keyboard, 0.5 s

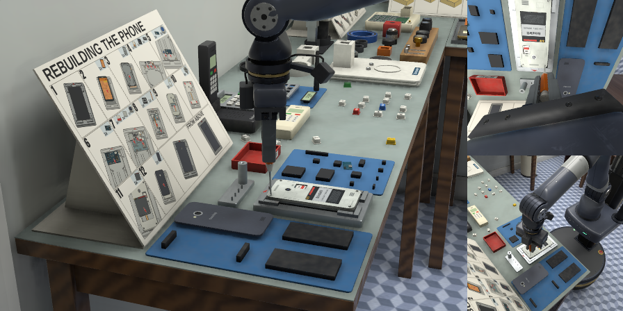R 49 440 1041, 0 100 0, 0 0 -100, 13. Base. Camera 537, -1 39 92, 100 2 0

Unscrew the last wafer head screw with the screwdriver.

> d1 f3 s3 q47 x13
